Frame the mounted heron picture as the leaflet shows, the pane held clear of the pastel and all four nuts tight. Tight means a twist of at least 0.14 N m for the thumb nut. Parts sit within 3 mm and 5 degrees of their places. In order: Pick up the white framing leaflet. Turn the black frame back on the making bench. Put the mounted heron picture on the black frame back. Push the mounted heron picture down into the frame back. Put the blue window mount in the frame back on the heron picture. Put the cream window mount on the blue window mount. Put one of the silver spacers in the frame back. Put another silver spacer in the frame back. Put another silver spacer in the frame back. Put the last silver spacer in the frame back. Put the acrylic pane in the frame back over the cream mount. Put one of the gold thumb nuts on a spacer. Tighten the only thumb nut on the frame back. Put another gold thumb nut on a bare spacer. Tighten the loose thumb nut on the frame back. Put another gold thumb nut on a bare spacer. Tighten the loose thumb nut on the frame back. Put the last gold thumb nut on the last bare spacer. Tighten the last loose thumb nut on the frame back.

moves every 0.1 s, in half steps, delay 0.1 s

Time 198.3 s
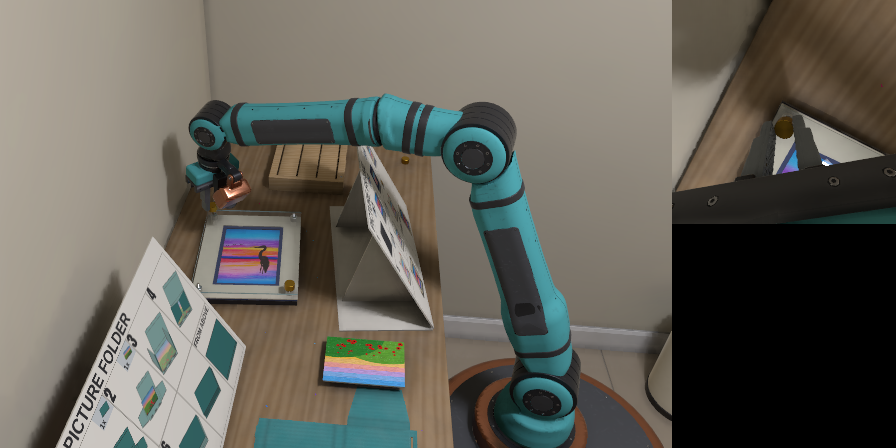C537 R440733569489599513576500565021

R503504500
R501506498
R500506500
hold
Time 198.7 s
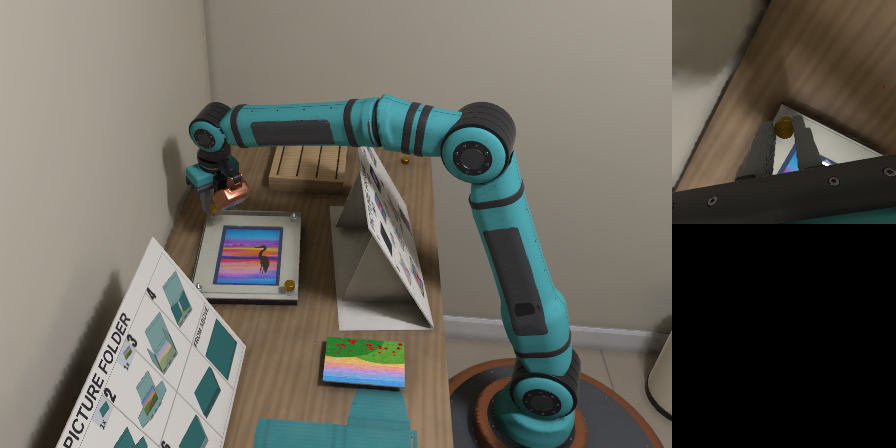C537 R440734569489599513576500565021

R502502501
hold
hold
R503496500500500500500
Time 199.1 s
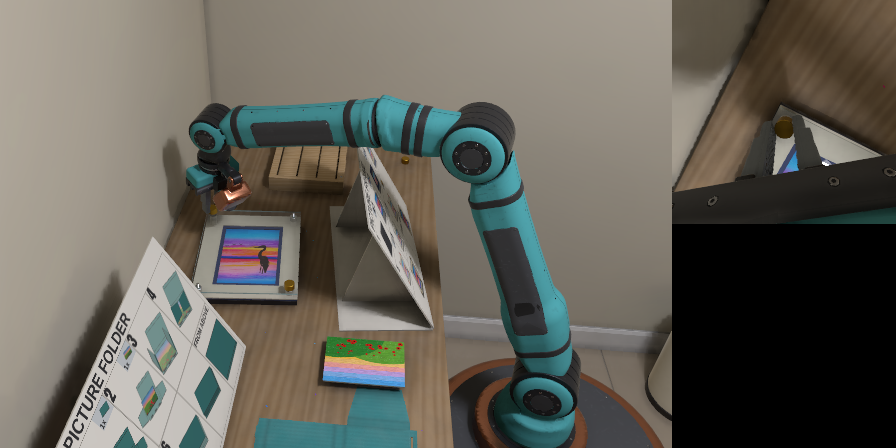C537 R440734569489599513576500565021

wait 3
R501498498500500500515
R501498498500500500513
R500498497499500502500
R501498498
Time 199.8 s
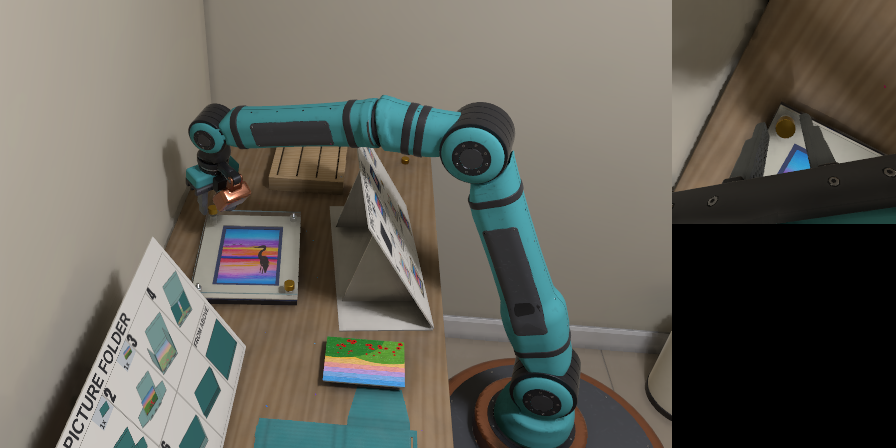C537 R440735569489599513576500565035

hold
hold
R503498500500496500500
R504502498495490496500
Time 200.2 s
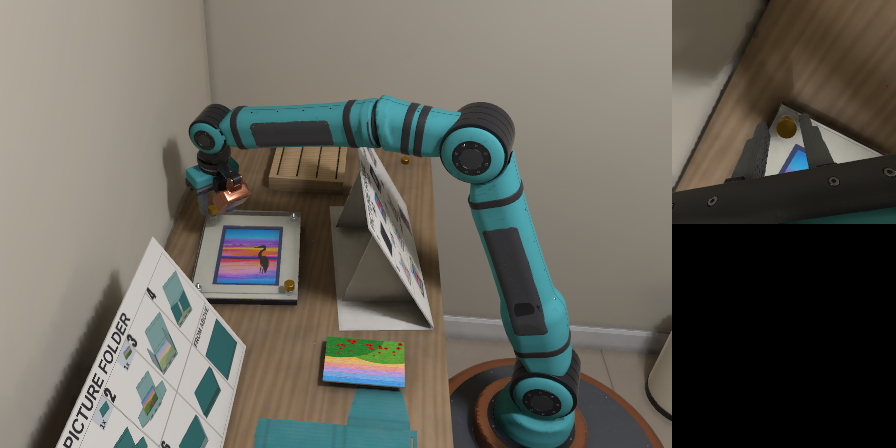C537 R440735568489599512576501565034

R504504498489482491500
R504504498486474485500
R503502497484470482500
R503500497486472483500
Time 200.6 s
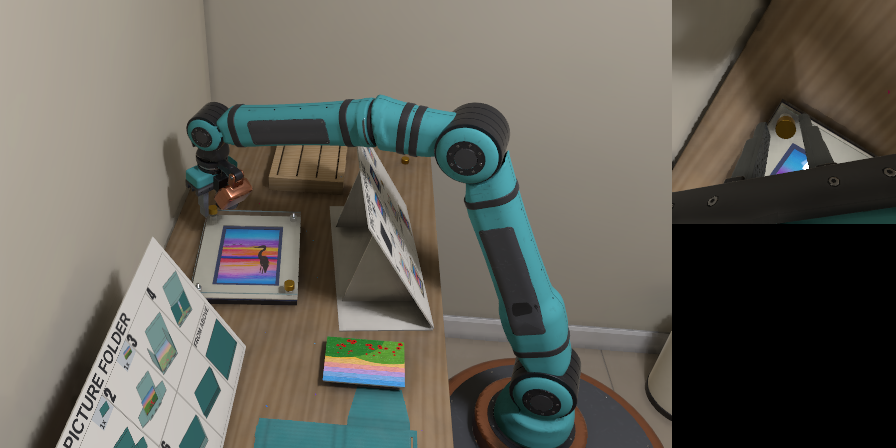C537 R440736568493600506569500572034

R503498497488480487500
R504496499494488492500
hold
hold
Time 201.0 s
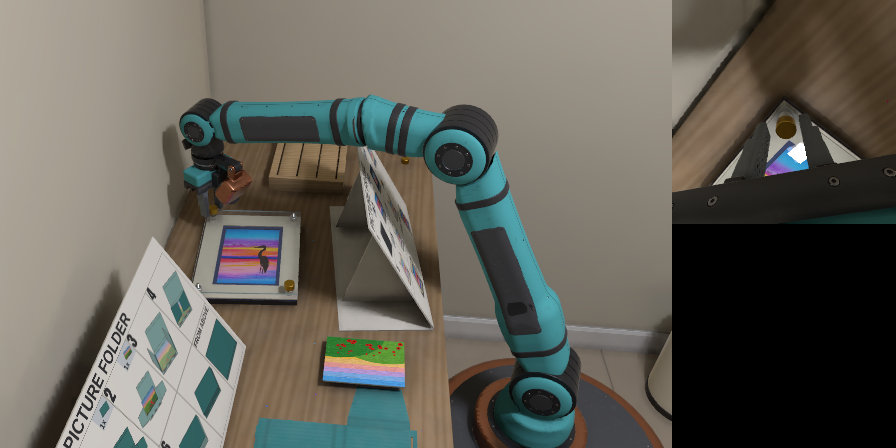C537 R440736568500600500560500580034

R502496499
hold
R502496499500502500479
R503496500500532500500
R504498502500570500500
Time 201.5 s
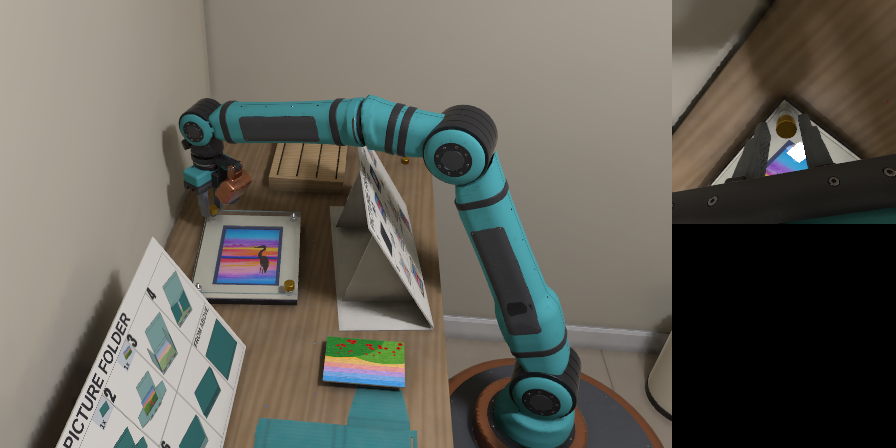C537 R440736568500600500561500579023

R503498500500602500500
R504498501500618500500
R503498502500624500500
R504498502500626500500
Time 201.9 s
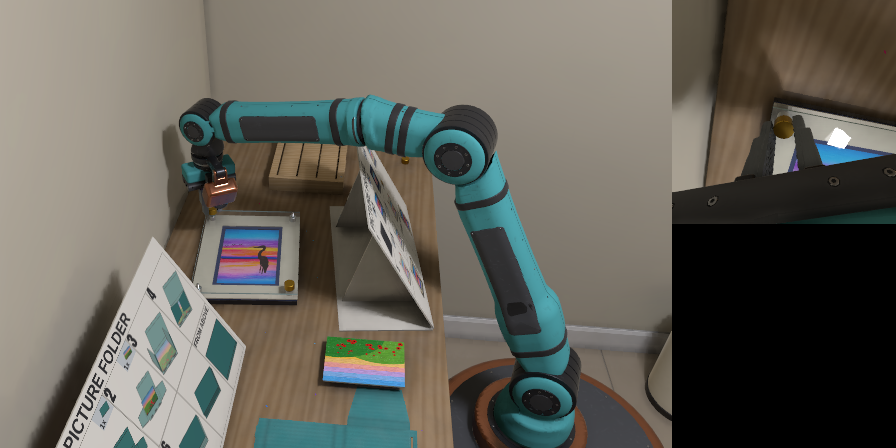C537 R440736568500600499593500536021

R504498501502626501500
R504498500502620500508
R504498500500562500500
R504498501500484500514
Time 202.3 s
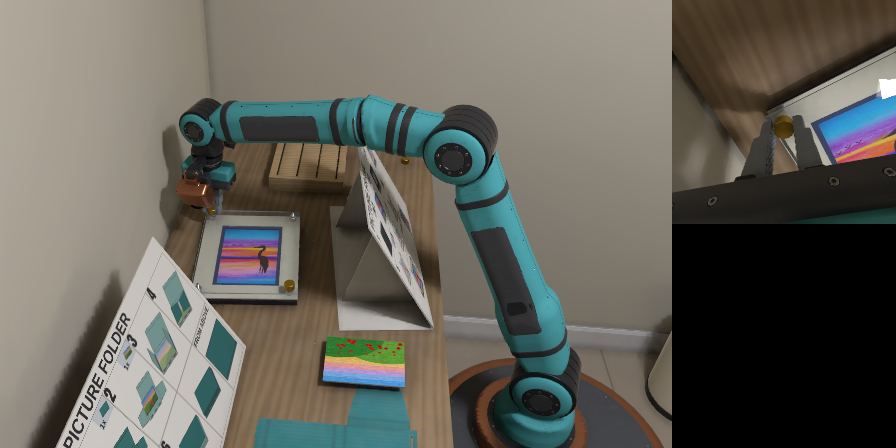C537 R440736568500600500595500469021

R504498500500420500508
R502498499500388500500
R502498500500378500500
R502496500500376500500
